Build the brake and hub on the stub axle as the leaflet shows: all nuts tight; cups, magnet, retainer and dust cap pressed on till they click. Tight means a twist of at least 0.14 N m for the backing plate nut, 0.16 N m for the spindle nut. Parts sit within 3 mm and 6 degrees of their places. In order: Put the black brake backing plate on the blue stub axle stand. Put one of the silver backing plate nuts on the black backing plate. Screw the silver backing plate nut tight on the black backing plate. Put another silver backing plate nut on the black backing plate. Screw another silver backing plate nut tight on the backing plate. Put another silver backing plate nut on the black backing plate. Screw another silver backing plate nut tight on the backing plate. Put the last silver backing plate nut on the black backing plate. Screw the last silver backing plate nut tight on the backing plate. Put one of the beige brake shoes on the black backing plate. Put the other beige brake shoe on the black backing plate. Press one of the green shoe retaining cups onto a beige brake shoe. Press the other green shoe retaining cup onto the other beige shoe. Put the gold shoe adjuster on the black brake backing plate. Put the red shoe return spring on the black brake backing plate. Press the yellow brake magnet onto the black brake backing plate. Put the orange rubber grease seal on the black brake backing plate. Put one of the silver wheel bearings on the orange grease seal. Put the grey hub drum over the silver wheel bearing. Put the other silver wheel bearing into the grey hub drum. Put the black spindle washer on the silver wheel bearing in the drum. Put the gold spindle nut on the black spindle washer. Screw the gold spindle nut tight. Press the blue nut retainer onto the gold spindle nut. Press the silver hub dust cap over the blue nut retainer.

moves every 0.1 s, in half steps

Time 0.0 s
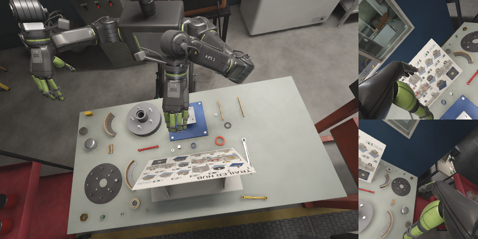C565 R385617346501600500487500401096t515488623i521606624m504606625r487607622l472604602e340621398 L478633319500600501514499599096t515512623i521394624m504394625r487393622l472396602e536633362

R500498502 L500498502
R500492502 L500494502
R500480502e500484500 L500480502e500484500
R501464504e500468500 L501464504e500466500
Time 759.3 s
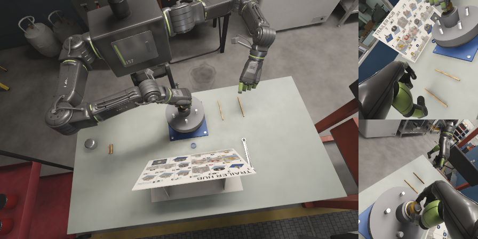C565 R481674349499600500596501526012t515528624i517567625m507543572r490540564l478540557e388622314 L550681372500600500539500592027t516482607i516424608m507457574r490460566l479461560e551641467

R498498501501578498500t503523493i503475492m500500497r500500497l501501497
R498496501500580500500t503521494i502478493m500500497r500500497l501501498
R498498501502586501500m500500497l501501498
R498498501502592501500t503517495i501481494m500500497r500500497l500500498
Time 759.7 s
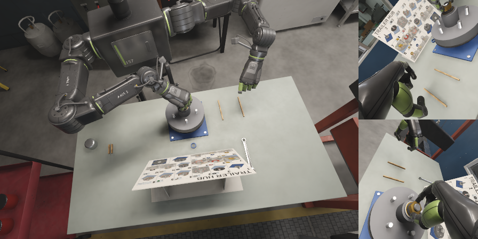C565 R481674349500600500594500465012t515528624i517568625m507543568r490540561l479541555e392620315 L550681372500600500539500592027t516482607i516424608m507457574r490460566l479461560e551642467

R498498501502600501500t502514496i500484495m500500497l500500498
R498500501502604501500t501510497i500488497e596492527
R498500501500568500500t500504499i501495499m500500501r500500501l501500500
R495498503500520500500t499500500i502501500l500500501
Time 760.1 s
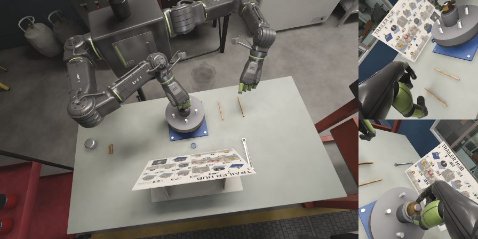C565 R482674349500600500560500420014t515526624i515568625m507543567r490540560l479540553e407619319 L550681372500600500539500592027t516482607i516424608m507457574r490460566l479461560e551643466

R494498500500464500500t500498500i502503500
R496500501498422499500t500496500i501505500l500500501
R496498501498404499500t500493500i500506500m500500503r500500502l501499502e420506480
R498498501498400499500i499504500m500500505l501499504e427494486
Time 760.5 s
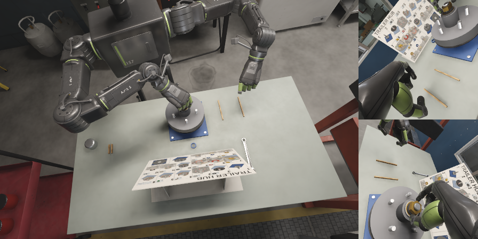C565 R481674349499600500593501463022t515521624i517574625m507543569r490540561l479540555e396620315 L549681372500600500539500592027t516482607i516424608m507457574r490460566l479461560e551642466

R498496501499406498500t500497500i499501500m500500505r500500502
R499496502499414498500i499499500r500500502l500499502
R500496500499420498500m500500502r500500502l500500502
R500496500499422498500r500500502
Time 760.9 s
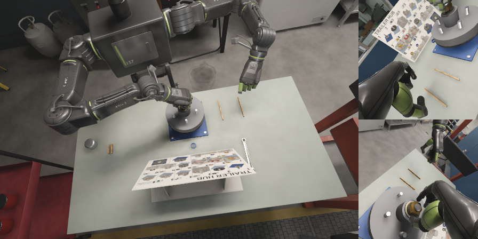C565 R481674349499600499597501525024t515519624i515574625m507543574r490540564l479539559e388621314 L550681372500600500539500592027t516482607i516424608m507457574r490460566l479461560e551642467

R498498499501424498500r500500502e511554497
R496500499501424498500
R496500501498414499500r500500501
R498498501496402499500t500502500i500498500
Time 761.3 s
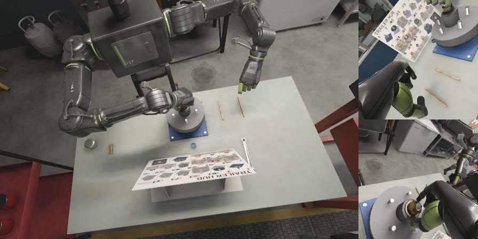C565 R481674349500600500564500577024t515519624i515574625m507543574r490540566l479539559e393631315 L550681372500600500539500592027t516482607i516424608m507457574r490460566l479461560e551642466

R499500504498424499500t500505500i500495500
R497500503500466500500
R496498501500522500500t500504500i500495500
R496496499500572500500t500504500
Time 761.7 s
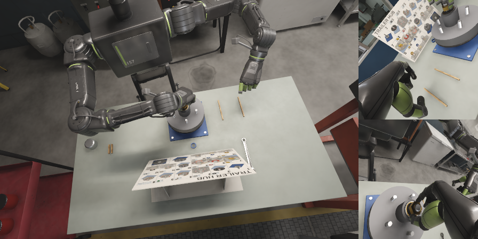C565 R481674350500600500556500583017t515524624i515570626m507543574r490540566l479539559e398634316 L550681372500600500539500592027t516482607i516424608m507457574r490460566l479461560e551643467

R496496501500592500500t501509498i501490498e439458488
R498496501502588499500t502522493i503476492m500500497r500500497l500500498e456442493
R499496502502582499500t504533487i505464484
R499496502501580498500t504528490i505468487m500500497r500500497l501500497e484460499
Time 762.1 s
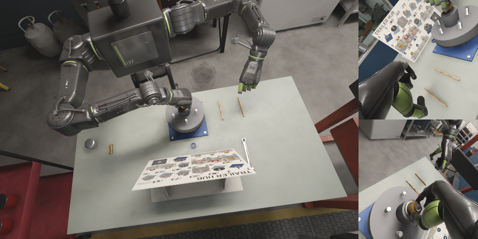C565 R481674349499600500595501532012t515528624i517568625m507543571r490540563l478539558e388624314 L550681372500600500539500592027t516482607i516424608m507457574r490460566l479461560e551642467

R498494501501578498500t503526491i504470488m500500497r500500497e499484502
R498494501502578499500t503524492i504473490m500500497r500500497l501501498 Le500500500
R498494501502584501500t501522493i504476492m500500497r500500497l500500498e536490505
R498496501502588501500t501518495i503479494m500500497r500500497l500500498 Le500492500
